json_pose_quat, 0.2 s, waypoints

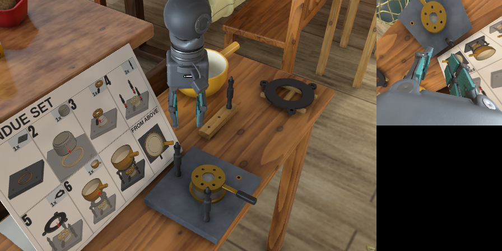R 632 252 177, 1 0 -100, 78 62 1, 40. Camera 215 824 770, 44 -61 -66, -81 -58 0
{"arm": {"position": [0.632, 0.252, 0.177], "rotation": [0.002, 0.433, 0.901, 0.003], "gripper": 0.040}}

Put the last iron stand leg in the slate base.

{"arm": {"position": [0.638, 0.208, 0.186], "rotation": [-0.001, 0.357, 0.934, 0.000]}}
